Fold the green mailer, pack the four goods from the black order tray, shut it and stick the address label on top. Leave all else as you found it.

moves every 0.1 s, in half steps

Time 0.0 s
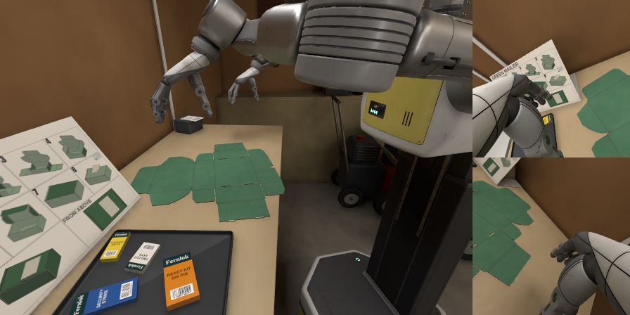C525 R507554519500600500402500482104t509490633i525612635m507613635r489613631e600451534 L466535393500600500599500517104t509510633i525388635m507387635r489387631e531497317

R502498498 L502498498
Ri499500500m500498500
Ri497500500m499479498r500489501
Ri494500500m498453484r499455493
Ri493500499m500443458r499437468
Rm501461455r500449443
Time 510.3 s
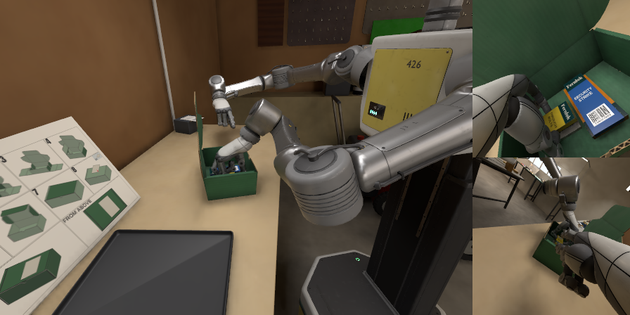C525 R486580488505597476517476405000t530605601i529655605m505537583r490534577e557532546 L491595413500600499599500517018t516473622i517426624m507452569r489454562e534550330

L502516498t500495499
L503504497t500495499
Lt500495499
Lt500495499
Lt500495499
L502502498t500495499
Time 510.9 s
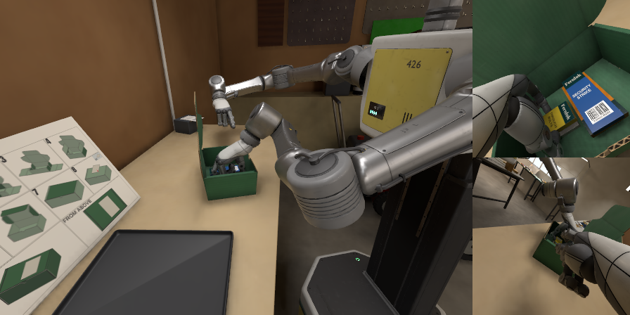C525 R486580488505597476517476405000t530605601i529655605m505537583r490534577e557532546 L491597412499600500599501517018t516473622i517426624m507452569r489454562e534551330

L502506498t500495499
L502506498t500495499
L502504498t500495499
L502504498t500495499
L502502498t500495499
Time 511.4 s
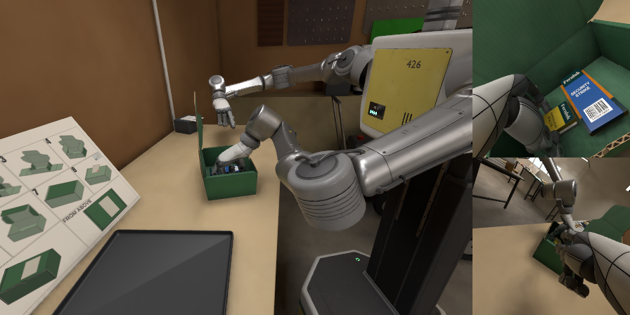C525 R486580488505597476517476405000t530605601i529655605m505537583r490534577e557532546 L491599412499600500599501517018t516473622i517426623m507452569r489454562e535552330

L502498498t500495498i501505499
Lt500495498
Lt500495499
Lt500495499
Lt500495499
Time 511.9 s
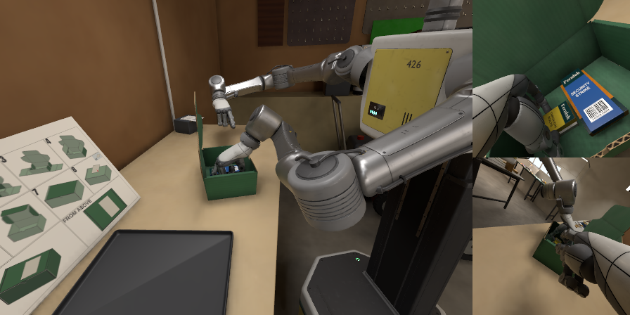C525 R486580488505597476517476405000t530605601i529655605m505537583r490534577e557532546 L491599412499600500599501517018t516473622i518426623m507452569r489454562e535552330

Lt500495499
Lt499496499i500504499
Lt500498500i500502500
L502500498t500501500i500499500
hold
Lt500501500i500499500
L502496498t500501500i500499500
L502492498t500503500i500497500
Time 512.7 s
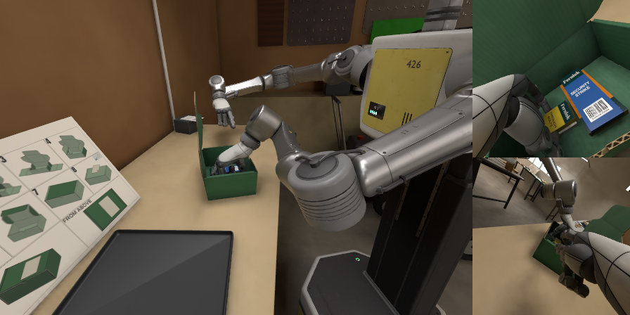C525 R486580488505597476517476405000t530605601i529655605m505537583r490534577e557532546 L491599412499600500599501517021t515475622i517424624m507452569r489454562e535552330

L501476496t499506500i499494500m500501503r500501502
L501460496m500501506r500501505
L503444497m500500507r500501506
L504432499m500500506r500501506
L503424497502500500500m500500504r500501505e485460503
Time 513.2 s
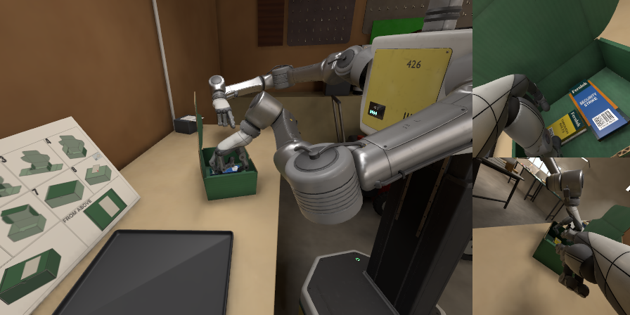C525 R486580488505597476517476405000t530605601i529655605m505537583r490534577e557532546 L491587412499600500599501517030t515481622i516418624m507453577r489455568e533548329

L503420495504500501500m500500503r500501503
L505418485511500505500
L509420471521502509500
L510422465526502510500
L508424463527502508500e515492440
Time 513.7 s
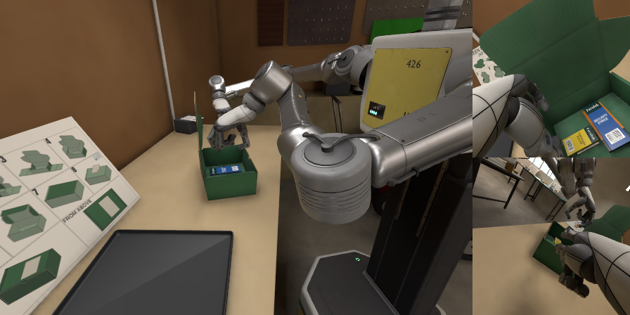C525 R486580488505597476517476405000t530605601i529655605m505537583r490534577e557532546 L492566408493599514599504516030t514481622i516418624m507453580r489456571e533542320

L506424464527502508500
L506424464528502510500
L504426464528502510500
L500426461528502510500e525500444
L497428458531502509500
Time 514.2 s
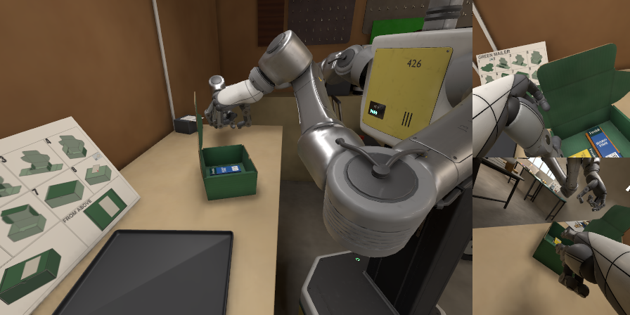C525 R486580488505597476517476405000t530605601i529655605m505537583r490534577e557532546 L492547400486592537598509516030t514481622i516418624m507453580r489456571e539541305

L495430458530504511500
L486434462528504510500
L476438468526502510500
L459446474523500507500
L444456483521500507500
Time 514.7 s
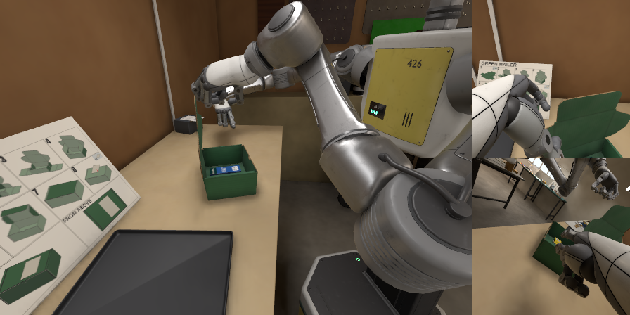C525 R486580488505597476517476405000t530605601i529655605m505537583r490534577e557532546 L485527391479576561598514517030t514481622i516418624m507453580r489456571e546543295

L442482501515502505500
L447506515509500504500
L461516520507500504500
L474514515e494514517
L488508508
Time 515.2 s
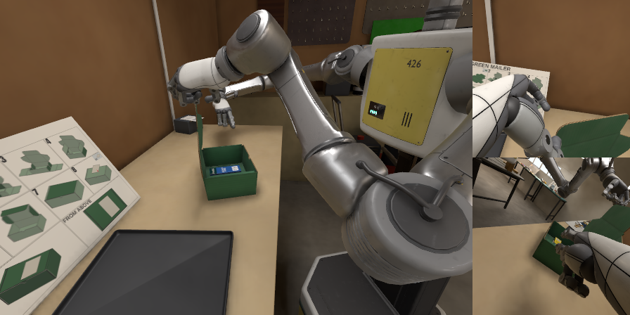C525 R486580488505597476517476405000t530605601i529655605m505537583r490534577e557532546 L472527394478570568597515517030t514481622i516418624m507453580r489456571e544546299

L498502502502498502500
hold
hold
L503502503t500499500i500502500
L502506509t501495500i501505500
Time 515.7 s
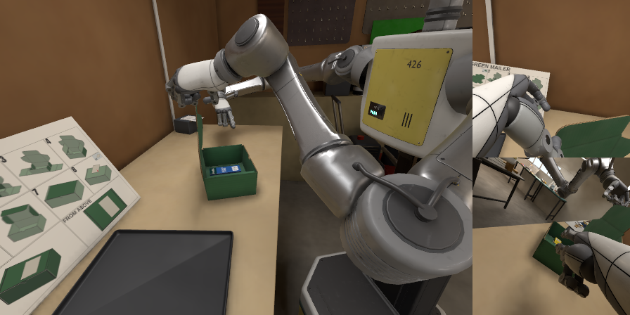C525 R486580488505597476517476405000t530605601i529655605m505537583r490534577e557532546 L472527395476569568597516518029t515481622i516418624m507453580r489456571e544547300

L501510515t501492500
L500512518t502491500i501505500
L498512518t500497500i500505500
L498514516t500497500i500505500
L500516516t500496499i500505498m500500499
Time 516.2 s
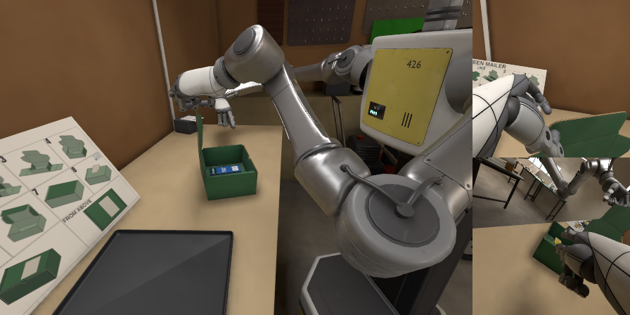C525 R486580488505597476517476405000t530605601i529655605m505537583r490534577e557532546 L471531400476569568597516517017t516473622i517427624m507453580r489456571e543549304

L501514515t500499500i500501500m499500500
L502510511t500499500i500502500
L503504507t500493499i501507498m500500498r500500498
Lt500500501i500500501m500500501r500500501
Li500498501r500500501
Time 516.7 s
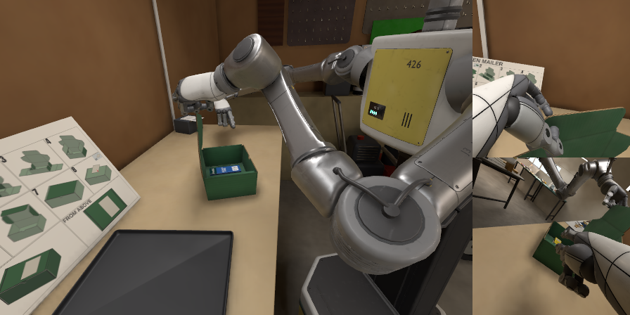C525 R486580488505597476517476405000t530605601i529655605m505537583r490534577e557532546 L470534403476569568597516518008t517467622i518432622m507453579r489456570e542551307

Lt499503501
Lt500501500
Lt501497500i500502500
Lt501494500i500505500
Li500505500
